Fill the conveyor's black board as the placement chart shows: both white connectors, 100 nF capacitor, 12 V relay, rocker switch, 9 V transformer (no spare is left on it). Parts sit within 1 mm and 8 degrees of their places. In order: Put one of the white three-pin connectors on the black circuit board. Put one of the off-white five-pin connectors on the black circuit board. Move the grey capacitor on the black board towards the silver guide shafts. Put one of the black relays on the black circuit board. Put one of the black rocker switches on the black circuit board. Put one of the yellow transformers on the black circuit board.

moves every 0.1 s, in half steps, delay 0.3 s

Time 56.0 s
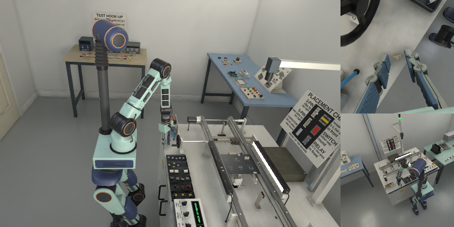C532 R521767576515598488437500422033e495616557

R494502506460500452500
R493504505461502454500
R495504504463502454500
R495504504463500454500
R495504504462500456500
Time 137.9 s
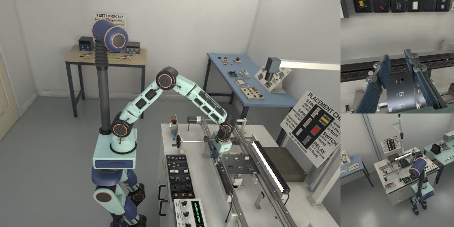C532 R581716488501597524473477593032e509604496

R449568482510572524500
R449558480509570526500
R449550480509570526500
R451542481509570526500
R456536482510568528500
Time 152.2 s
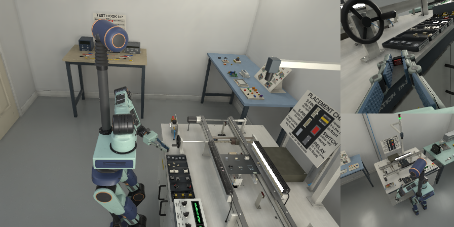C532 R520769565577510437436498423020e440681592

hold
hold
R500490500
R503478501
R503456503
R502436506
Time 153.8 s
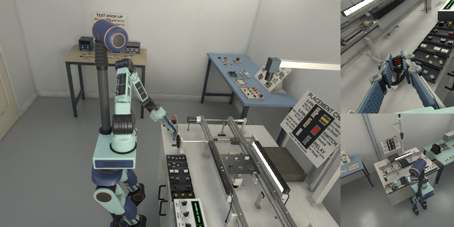C532 R532725569568544442434503425019e450622574

R586460472530510513500
R588468467530510513500
R591476464527512512500
R596482460525512512500
R599488455525510512500
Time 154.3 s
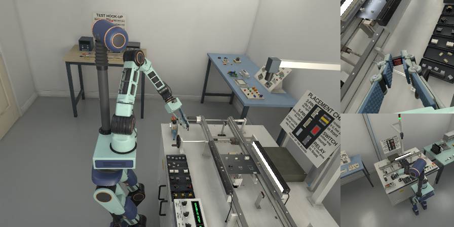C532 R551713564557566451427514433019e463606558

R597490451525510512500
R597498450525512512500
R596506448524512513500
R594508442522512514500e577518467
R587504440524514513500e578522462
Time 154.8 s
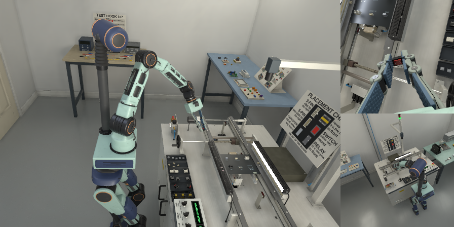C532 R580710551541584465417519447019e485602543

R583506440524516515500e582528455
R578510439523516517500
R577516435524516519500
R574518432524516519500
R567520430523518517500
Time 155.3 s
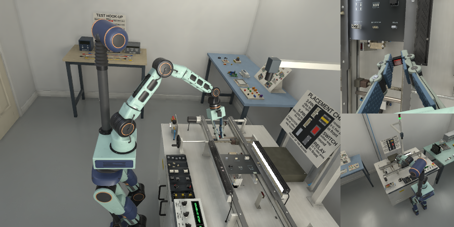C532 R604712534523595479408514464019e508609533

R562522428521520518500
R558530423519522517500
R556536417515520514500
R547542422509514507500
R535544437503508503500
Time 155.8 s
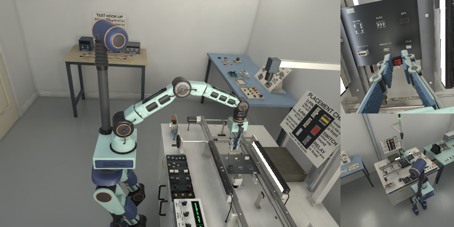C532 R622718515503600497401502483019e533630515

R523544462
R513544483
R505532496
R502520499
R502508499
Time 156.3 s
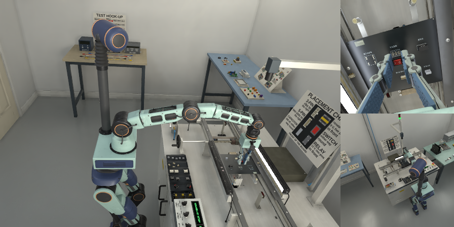C532 R630729501498600502400498490019e543650505

hold
R500500500
hold
hold
R501502502
R501506502
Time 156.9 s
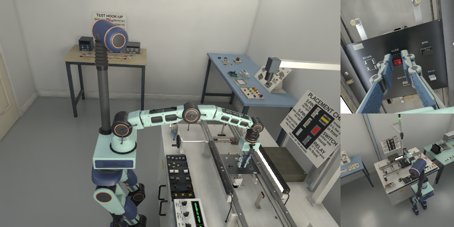C532 R630733500498600501400498490019e543652505

R501510502
R501510502
R500500500
hold
hold
hold
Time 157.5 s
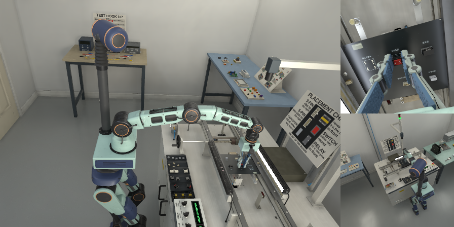C532 R630734501498600501400499490019e543653505

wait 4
R501500497
hold
R500502500
hold
hold
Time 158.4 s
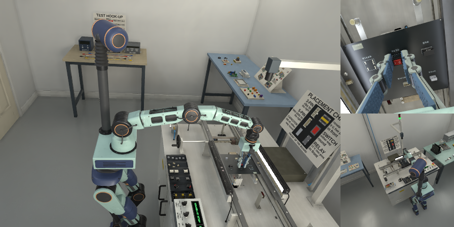C532 R631734500498600501400499490019e544653505

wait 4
R499502498
R499504498
hold
hold
R500502500
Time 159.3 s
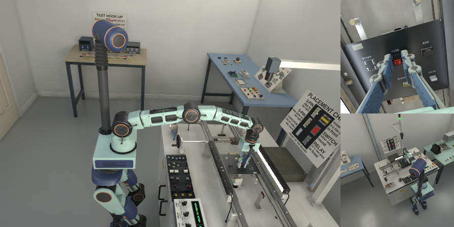C532 R630734500498600501400499490019e543653505

hold
R501502502
hold
R500500500
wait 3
R502500499
hold
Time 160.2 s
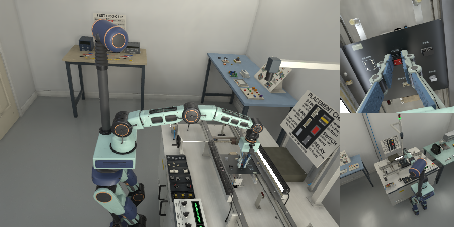C532 R630734500498600501400498490019e543653505

R502500499
hold
hold
hold
hold
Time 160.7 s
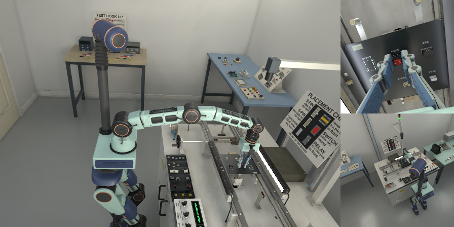C532 R631734500498600501400498490019e544654505

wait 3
R501502502
hold
R498502501
hold
R500498500
hold
R502500499
hold
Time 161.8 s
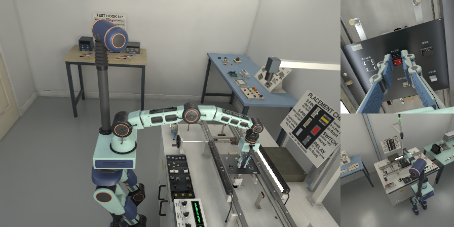C532 R630734500498600501400498490019e543653505

hold
R501502502
hold
hold
hold
hold
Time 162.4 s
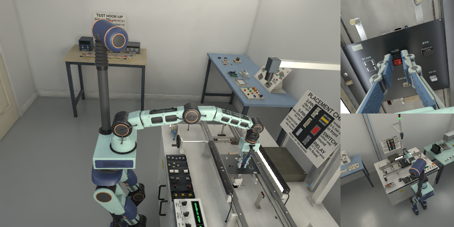C532 R631734501498600501400498490019e544654505

R500500500
hold
R498500501
hold
hold
R500500500
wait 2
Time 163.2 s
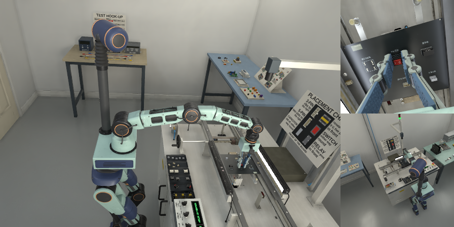C532 R630734501498600501400499490019e543653505

R500504500
R500508500
R500508500
R499504498
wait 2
R500502500500500500515
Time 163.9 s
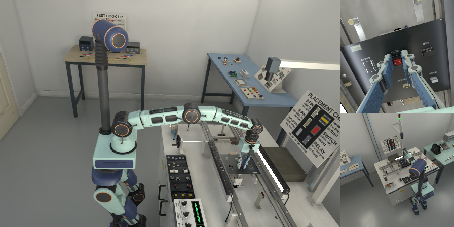C532 R630735501498600501400498490019e544654505

R500502500500500500509
hold
R500500500
hold
hold
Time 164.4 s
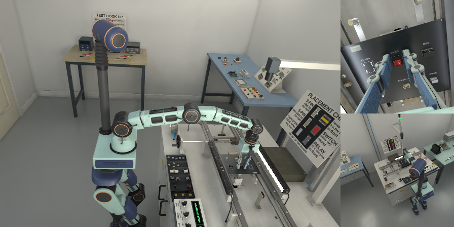C532 R630735500498600501400499490029e544653505

R500490500
R500480500
R494462496
R483448489
R457442479
R431446471500500500505
R414452466
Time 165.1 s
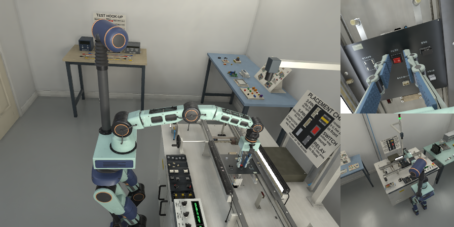C532 R630730500499600501400499490029e542647504

R407462464
R405470465
R403476466
R403486466499498503500
R404498468499496503500
